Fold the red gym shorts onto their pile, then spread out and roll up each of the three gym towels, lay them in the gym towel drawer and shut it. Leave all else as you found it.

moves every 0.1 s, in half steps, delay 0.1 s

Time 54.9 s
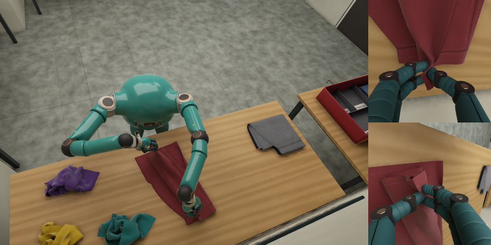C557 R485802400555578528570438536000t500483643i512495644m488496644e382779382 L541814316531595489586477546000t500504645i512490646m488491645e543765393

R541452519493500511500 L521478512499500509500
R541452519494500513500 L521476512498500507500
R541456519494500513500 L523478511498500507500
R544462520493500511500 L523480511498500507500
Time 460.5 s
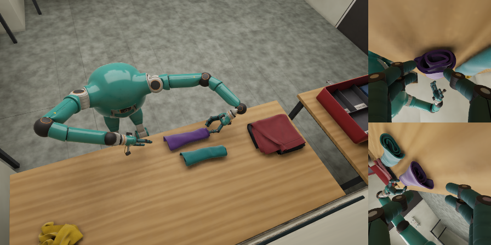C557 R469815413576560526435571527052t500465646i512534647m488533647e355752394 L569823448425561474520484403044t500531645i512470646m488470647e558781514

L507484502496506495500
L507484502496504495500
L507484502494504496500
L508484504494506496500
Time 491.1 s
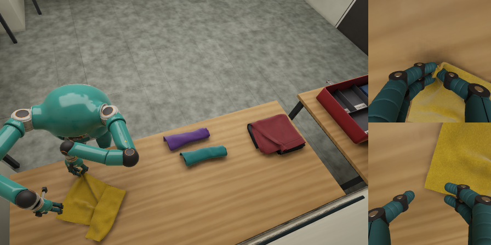C557 R364817313506600503599494509049t500466646i512532647m488532647e296767348 L379827368497599485600503498000t500519644i512504643m488503645e455774368

R516520503503536501500
R517518505503532503500
R511512502503520501500
hold
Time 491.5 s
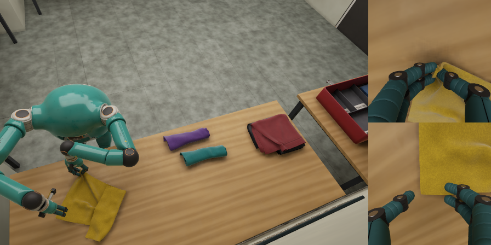C557 R368821313505600504598496483049t500466646i512532647m488532647e300769347 L379827368497599485600503498000t500519644i512504643m488503645e455774368

hold
hold
R500510500e498498501
R500522500
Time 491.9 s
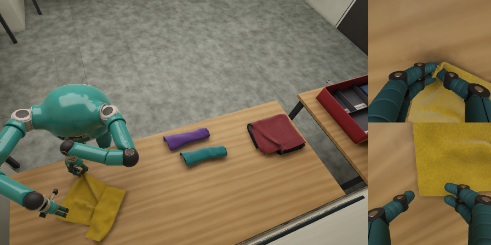C557 R368822313505600504598496479049t500466646i512532647m488532647e300769347 L379827368497599485600503498000t500519644i512504643m488503645e455774368

R500526500
R500526500
R500526500
R499526498
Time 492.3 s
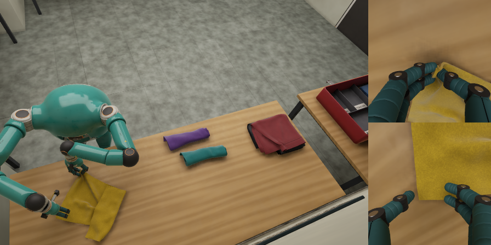C557 R369827313505600504598496480049t500466646i512532647m488532647e300771347 L379827368497599485600503498000t500519644i512504643m488503645e455774368

R499516498
hold
hold
hold
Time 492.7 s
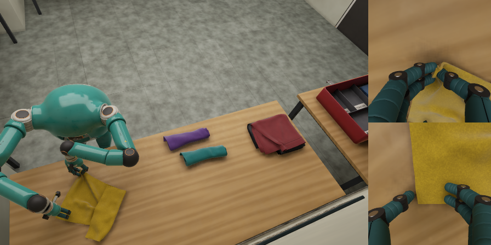C557 R368830313505600504598496480049t500466646i512532647m488532647e300773346 L379827368497599485600503498000t500519644i512504643m488503645e455774368

R500502500
R500506500
R501508502
R501506502
R500506500
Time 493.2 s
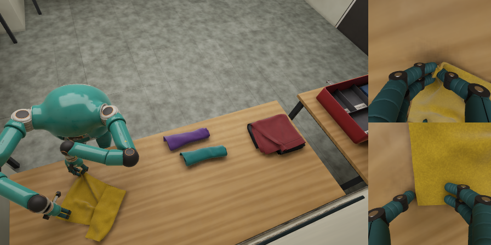C557 R369832313505600504598496480049t500466646i512532647m488532647e300774346 L379827368497599485600503498000t500519644i512504643m488503645e455774368

R500508500
R500508500
Rm500501500
hold
Rt500501500
R500508500m500501500
hold
Rt500505500i500496500m500496500
R500506500i500495500
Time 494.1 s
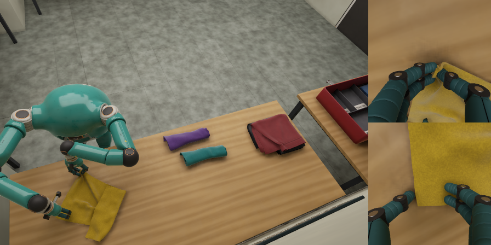C557 R369832313505600504598496480048t500466646i512532647m488532646e300774346 L379827368497599485600503498000t500519644i512504643m488503645e455774368

Ri500495500
Rt500506500i500495500m500496500
Rt500506500i500495500m500496500
Rt500506500i500495500m500496500
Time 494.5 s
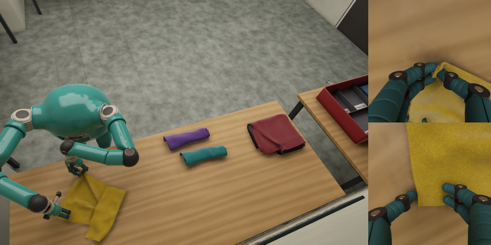C557 R369832313505600504598496480041t500470646i512528647m488529646e300774346 L379827368497599485600503498000t500519644i512504643m488503645e455774368

Rt500506500i500495500m500496501
Rt500506500i500495500m500496501
Rt500506500i500495500m500495500
Rt500506500i500495500m500495500
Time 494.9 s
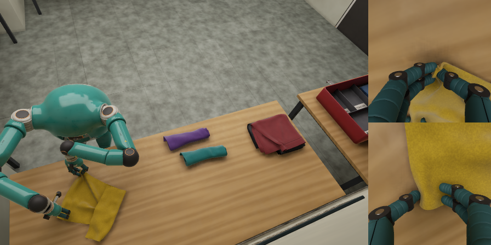C557 R369832313506600504598495480030t500477646i512523647m488526647e300774346 L379827368497599485600503498000t500519644i512504643m488503645e455774368

Rt500506500i500494500m500494500
Rt500506500i500494500
Rt500506500i500494500m500495500
Rt500506500i500494500m500495500
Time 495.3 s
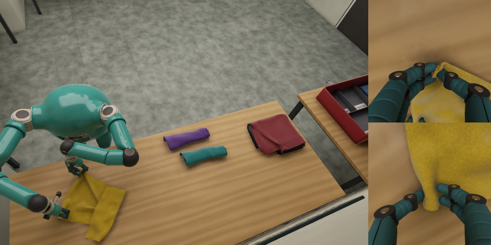C557 R369832313506600504598495480019t500484646i512518647m488522647e299774346 L379827368497599485600503498000t500519644i512504643m488503645e455774368

Rt500506499i500494499m500495500
Rt500506499i500493499m500495500
Rt500506499i500493499m500495500
Rt500501499m500499500
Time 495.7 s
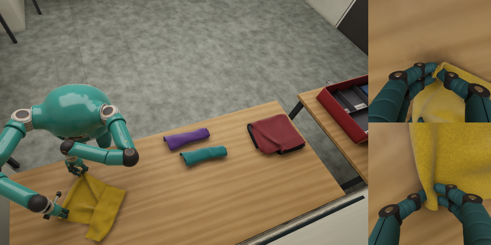C557 R369832313506600504598495480011t500489646i512514647m488519647e299774346 L379827368497599485600503498000t500519644i512504643m488503645e455774368

Rt500508496i500493497m500494498
Rt500519490i500485493m500485495
Rt500529484i500477489m500478491
Rt500529482i500477488m500476490
R496504501t500526484i500477489
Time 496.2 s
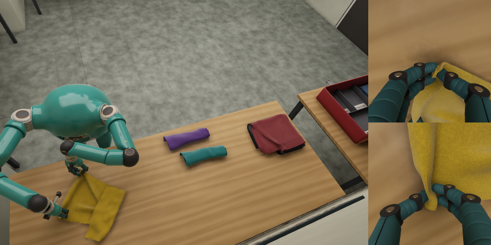C557 R369832313506600504598495480004t500493644i512511646m488518646e299774346 L379827368497599485600503498000t500519644i512504643m488503645e455774368

Rt500523485m500479491
hold
R497506499
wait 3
R501490502 L500490500
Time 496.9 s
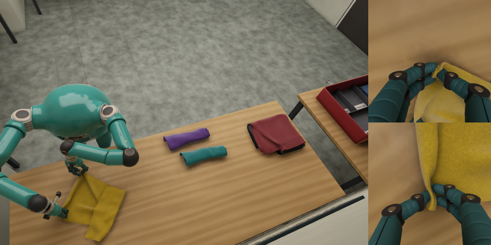C557 R369832313506600504598495480001t500496643i512511646m488516646e299774346 L379827368497599485600503498000t500519644i512504643m488503645e455774368

R501474504 L502478499
R502464506499500503500 L504472501
R502462506 L504472501
R502462506501498502500 L504472501499500498500
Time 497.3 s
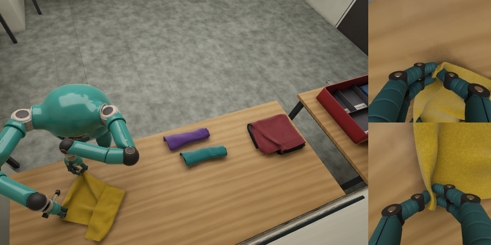C557 R369827314504600504598496480000t500496643i512511646m488515646e300772347 L380823368497599485600503498000t500519644i512504643m488503645e455772369

R501462504 L504472499
R501464504 L504474499
R503464503501500502500 L504474499
R503478501 L503484501
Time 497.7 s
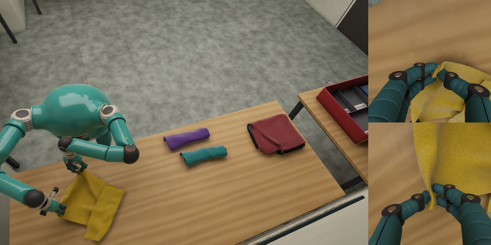C557 R369818315504600504598497480000t500496643i512511646m488515646e301768347 L380817368497599484600502498000t500519644i512504643m488503645e455769370

hold
R498500501
hold
L500500500
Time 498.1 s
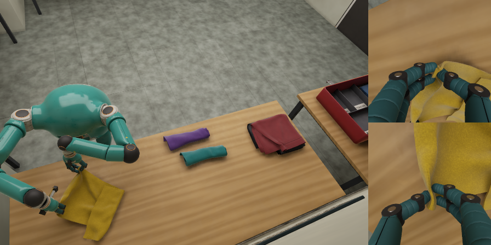C557 R369817315503600504598498480000t500496643i512511646m488515646e302767348 L381815368497599484600502498000t500519644i512504643m488503645e456768371

hold
R499492498499502498500 L503492497500504500500
R499470496501508497500 L512470491499514498500
R499450496501512497500e500472511 L517452489500520494500
R499444496501514496500 L519446489502522493500e510472516
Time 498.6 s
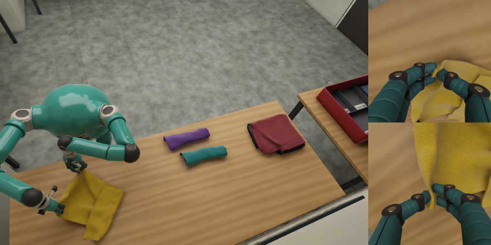C557 R369814315505600505597497478000t500496643i512511646m488515646e302766348 L382812367497599484600502494000t500519644i512504643m488503645e457767371

R496444495501514496500 L519444487502522493500
R496444495503514497500 L519444487502522493500e506468517
R496444495503514497500 L519446487502524493500e505464519
R496444495501514496500 L519446487502524493500e506460523
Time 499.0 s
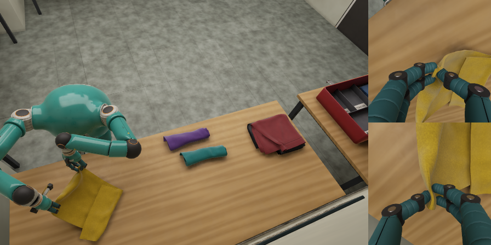C557 R369801314508600505594494468000t500496643i512511646m488515646e302760350 L386800364500599486597497477000t500519644i512504643m488503645e458761375

R496446495501514496500 L519446489500522494500e505458526
R496444495501514496500 L519444487500522494500e503468520
R494446496501514496500 L517446483499522492500e495478510
R490450489495518491500 L516450473494520489500e491474510
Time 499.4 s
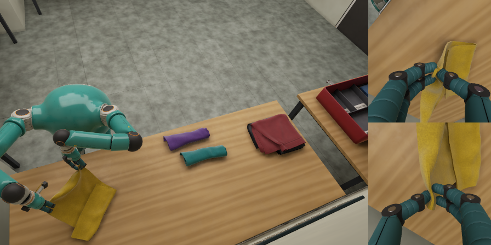C557 R368789313512599505590491458000t500496643i512511646m488515646e304755352 L390788362502599486592493461000t500519644i512504643m488503645e460752380

R484450485491520486500 L513452466489518487500e488464515
R484450485488522485500 L512452464486516486500e485468512
R484452486488522485500 L512450464484516486500
R486450486488522485500 L514450461486518486500
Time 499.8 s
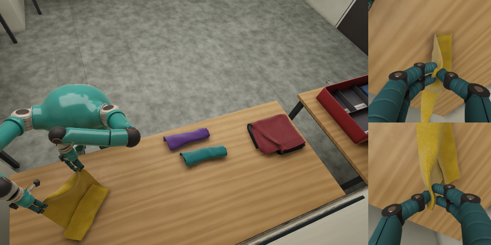C557 R365778310521598497582481446000t500496643i512511646m488515646e300751354 L393777355508598479584482449000t500519644i512504643m488503645e457746382

R486450486488522485500 L514452461486518486500
R486452486488522485500 L514452461484518486500
R486454486488520485500 L514452463484516486500
R486452486488520485500 L514452463486516486500e489478510
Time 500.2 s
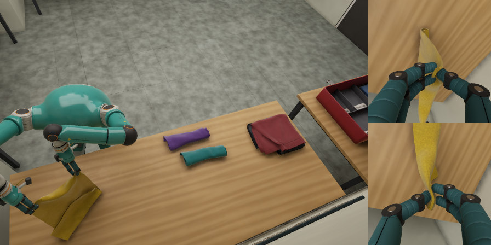C557 R362767306530594484569467436000t500496643i512511646m488515646e293747357 L397767346514594468575469441000t500519644i512504643m488503645e454743382

R484450486490522484500 L514450463486518486500e490478512
R484452486490522484500 L514452463486518486500e493484509
R486452486488522485500 L514454463486516486500e492486507
R486452486488522485500t500522486 L514452463484516486500
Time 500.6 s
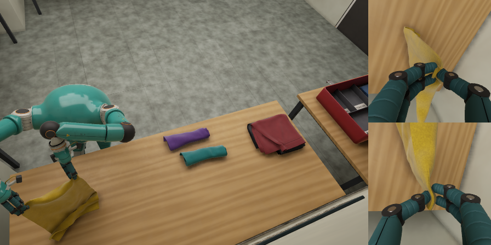C557 R359757303537588471554454429000t500497643i512511646m488515646e288744360 L400756337519588457563456436000t500519644i512504643m488504645e451739384

R486454486487522488500 L512454462485518488500
R489454487486520490500 L507456461484516491500
R491458486485518493500 L505458460483514493500
R491458486485518493500e498494505 L502458459483514493500
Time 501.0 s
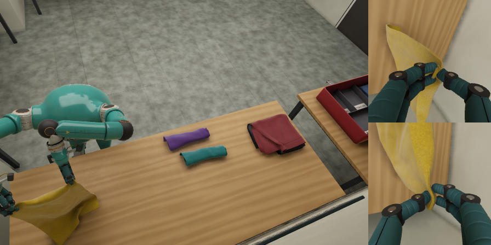C557 R357746300539581457538443427000t500497643i512511646m488515646e285741362 L402746329520581445551444435000t500519644i512504643m488504645e450737385

R491458488483518493500e500498500 L502458459483514493500
R493460488483518495500e504498501 L502458459483512495500
R493458488483518495500e506494504 L502458459483514495500
R493458488485518495500e508494504 L502458459483514493500
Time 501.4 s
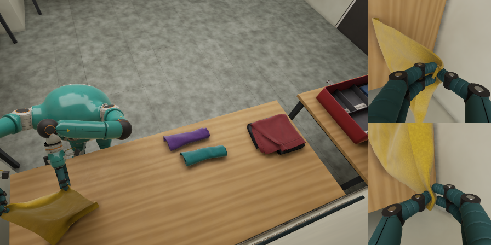C557 R355737296536573442525433430000t500497642i512511647m488515646e285740363 L403736319517573434542434437000t500519644i512504643m488504645e448735385

R493458486485518493500e509496501 L502458459483514493500
R493458486483518493500e509494501 L502458459483514493500
R493460486483518495500e511496500 L502460459483512493500
R493458486483518495500e513494502 L501458457483512495500
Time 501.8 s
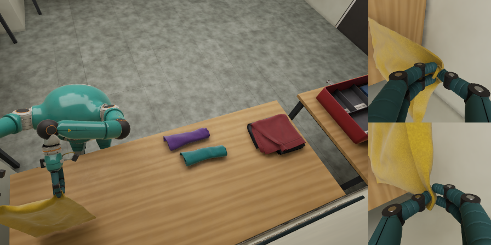C557 R353728293531564430513424436000t500497642i512512647m488515646e287739364 L403727310513564425532425442000t500519644i512504643m488504645e446735385

R491458486485518493500e513494502 L501458457483514495500e488506490
R491458488483518493500e515494501 L502458459483514493500e487512481
R493458488483518495500e517496500 L502458459483514493500e486510486
R493460486485518495500e520494501 L502458459483514493500i500514492e484508486
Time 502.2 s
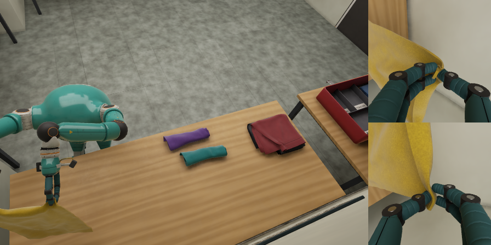C557 R351718290523554419501417445000t500497642i512512647m488515646e290738364 L403717301508555417524418448000t500519644i512504643m488504645e443736383

R494466489487516494500e517494500 L502466465485510495500e486510486
R495482493492510496500 L501482480
L500494494497502499500
R500500500
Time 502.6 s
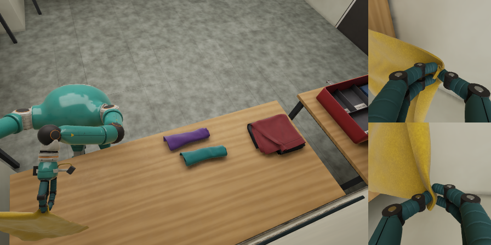C557 R349711287516546413493412452000t500497642i512512647m488515646e294737364 L404710294503547412518413454000t500519644i512504643m488504645e440737381

hold
L501500502498500501500
hold
L500500500
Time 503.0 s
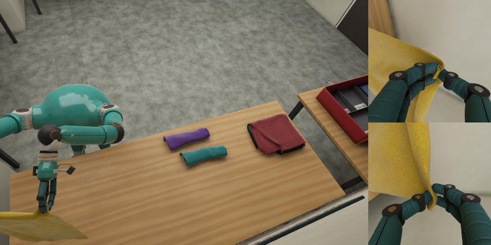C557 R349711287516546413493412453000t500497642i512512647m488515646e294737364 L404710294503546411517412455000t500519644i512504643m488504645e440737381

hold
hold
hold
B500502504
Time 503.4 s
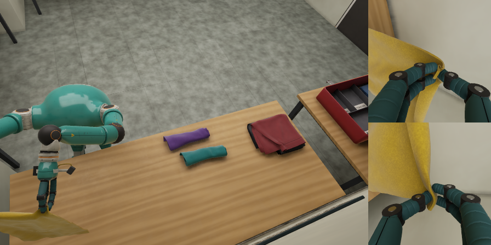C557 R349711287516546413493412453000t500497642i512512647m488515646e294737364 L403710294503546411518412455000t500519644i512504643m488504645e440737381

B501508513
B502516524
B503523535
B504528543
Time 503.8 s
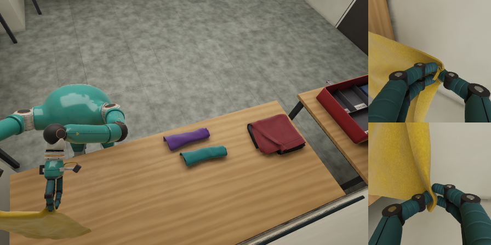C557 R358711287519546413494412452000t500497642i512512647m488515645e301737362 L412710295506546411519412456000t500520644i512504643m488504644e446737384

B504531548
B504532549
B504530546
B503525539
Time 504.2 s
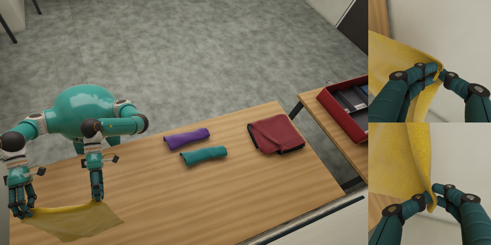C557 R396711289531546417501412452000t500497642i512512647m488514645e328737355 L448710305518546413525412459000t500520644i512505643m488504644e469737397

B502520531
B502512520
Lt500475488 B501504508
hold
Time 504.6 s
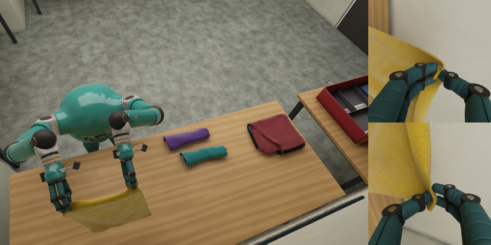C557 R422711294538546420506412452000t500497642i512512647m488514645e347737353 L472710315526546415529412462000t500520644i512505643m488504644e484737408

hold
hold
hold
hold
